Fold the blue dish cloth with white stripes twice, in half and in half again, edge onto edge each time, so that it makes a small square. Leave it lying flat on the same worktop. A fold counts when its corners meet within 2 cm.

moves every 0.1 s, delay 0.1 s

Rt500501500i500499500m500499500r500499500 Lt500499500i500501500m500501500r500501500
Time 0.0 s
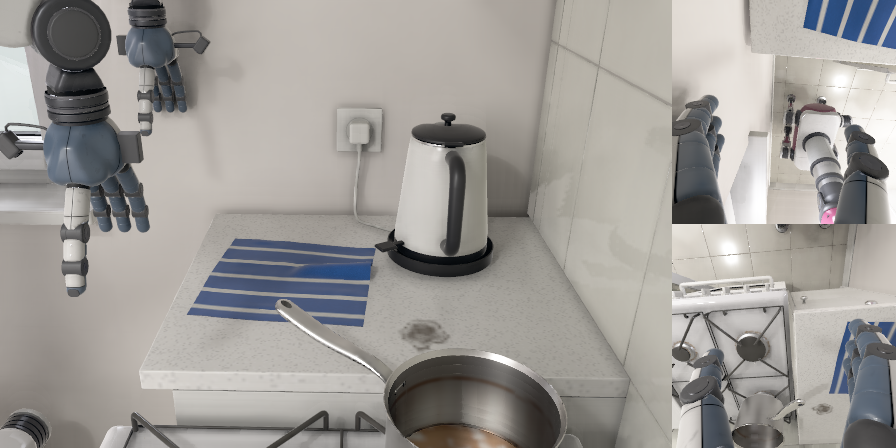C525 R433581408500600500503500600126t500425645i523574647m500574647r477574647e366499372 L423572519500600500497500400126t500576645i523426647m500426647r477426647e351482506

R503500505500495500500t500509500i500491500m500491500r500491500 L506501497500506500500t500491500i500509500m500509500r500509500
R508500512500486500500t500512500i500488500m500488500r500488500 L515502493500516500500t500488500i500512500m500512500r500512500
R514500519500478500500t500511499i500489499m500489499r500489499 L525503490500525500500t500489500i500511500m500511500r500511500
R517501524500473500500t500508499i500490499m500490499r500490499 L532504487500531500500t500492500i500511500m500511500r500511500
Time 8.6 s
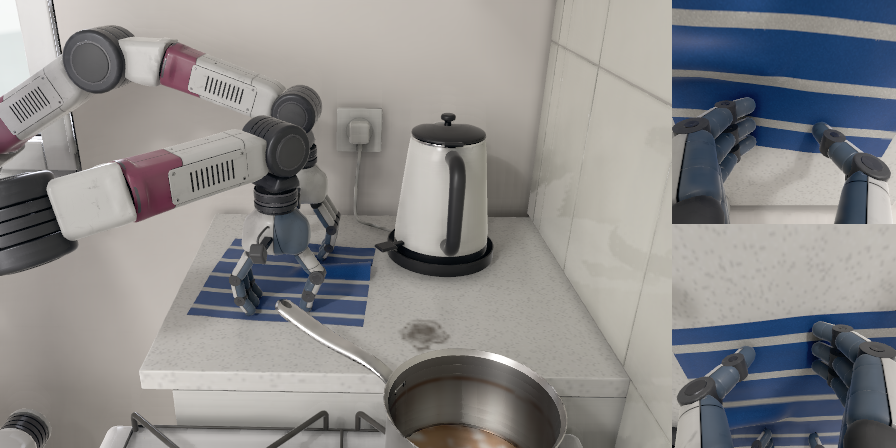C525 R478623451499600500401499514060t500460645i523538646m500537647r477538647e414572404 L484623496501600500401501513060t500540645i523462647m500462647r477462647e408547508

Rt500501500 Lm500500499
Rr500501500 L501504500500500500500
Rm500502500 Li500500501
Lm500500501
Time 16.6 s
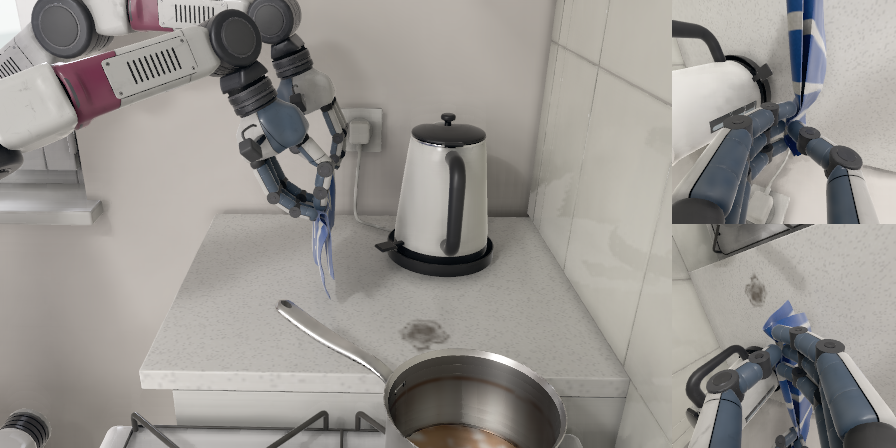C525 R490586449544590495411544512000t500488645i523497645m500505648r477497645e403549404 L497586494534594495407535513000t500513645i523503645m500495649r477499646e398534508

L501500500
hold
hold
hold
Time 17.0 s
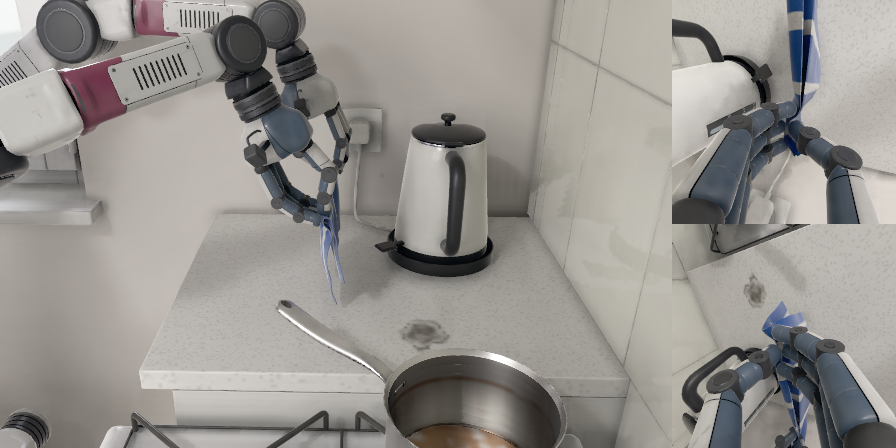C525 R491587449544590495411544512000t500488645i523497645m500505648r477497645e404551404 L497586494534594495407534513000t500513645i523503645m500495649r477499646e399536508

hold
hold
R498498500500500500500
hold
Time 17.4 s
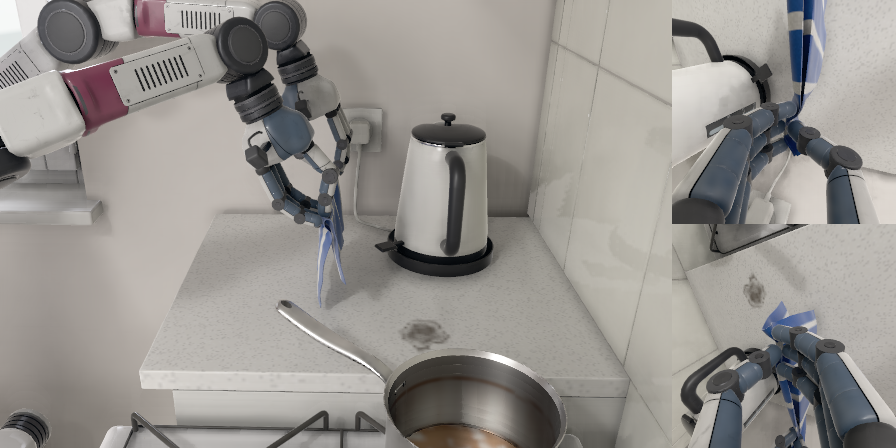C525 R491587449544590495411544512000t500488645i523497645m500505648r477497645e404551404 L498587494534594495407534513000t500513645i523503645m500495649r477499646e399536508

hold
hold
hold
hold
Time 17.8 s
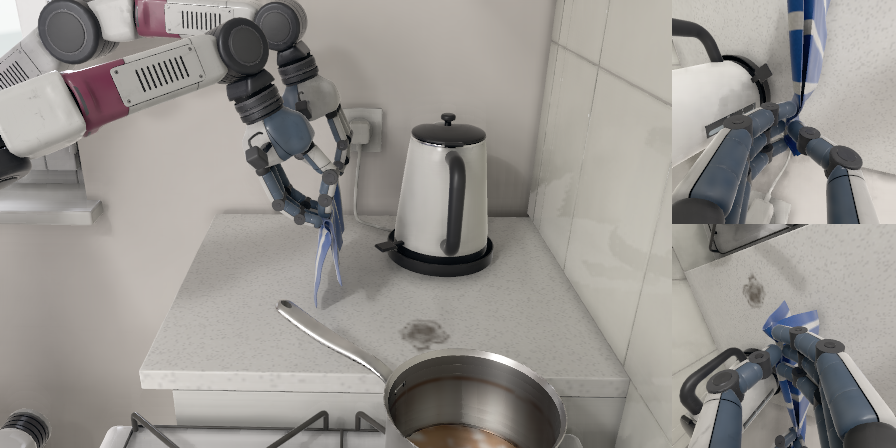C525 R491587449543590495411544512000t500488645i523497645m500505648r477497645e404551404 L498587494534594495407534513000t500513645i523503645m500495649r477499646e400536508

hold
L500501500
R496502501500500501500 L498503500500499501500
R492506502499500503500 L495507501500499502500
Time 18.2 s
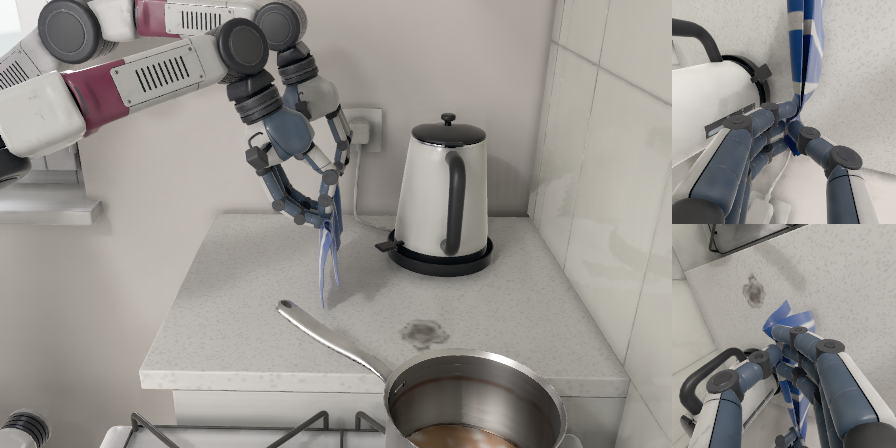C525 R491587449543590495411544512000t500488645i523497645m500505648r477497645e404551404 L498587494534594495407534513000t500513645i523503645m500495649r477499646e399536508

R490509502499499504500 L493511501500499502500
R487511503500499504500 L491512502500499502500
R484510502500500504500 L487513502500500503500
R482510502500500504500 L485513502500500503500
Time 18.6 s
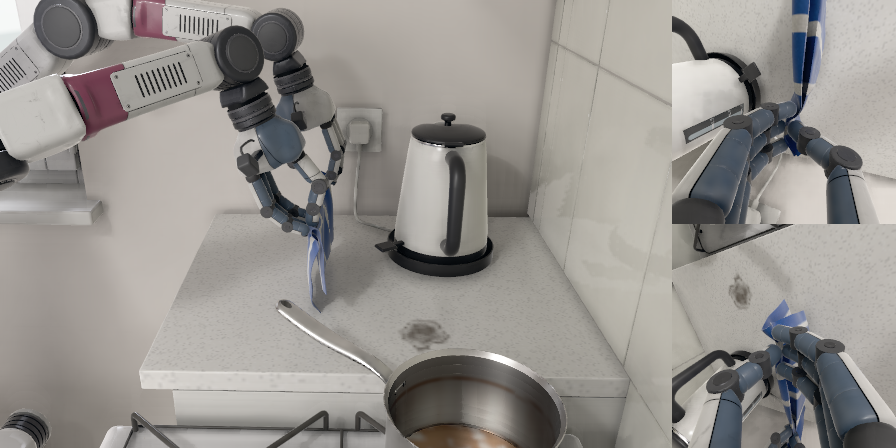C525 R486592450539592494409539511000t500488645i523497645m500505648r477497645e404551402 L494592495531595496406531511000t500513645i523503645m500495649r477499646e398534508

R480511503501500505500t500506498 L481515502500500503500
R477512503501501505500 L478515503500501503500
R477511503501501505500 L477514503500501504500
R479509503501500504500 L478513503
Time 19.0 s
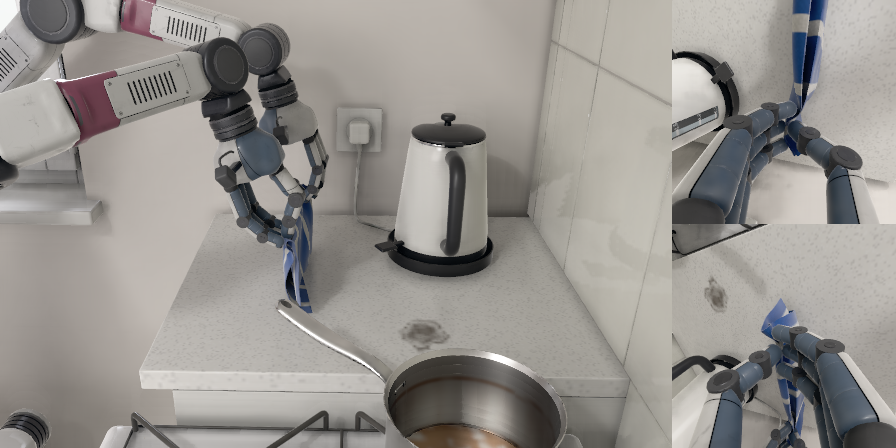C525 R477596451533594495406533512000t500489645i523497645m500506648r477497645e404550397 L486598496527596496405527512000t500513645i523503645m500495648r477499646e394528509

R484507502500500504500 L483511502500500502500
R489505501 L488507501501500502500
R494503501 L494503501
R498501500501500501500 L498501501500500501500
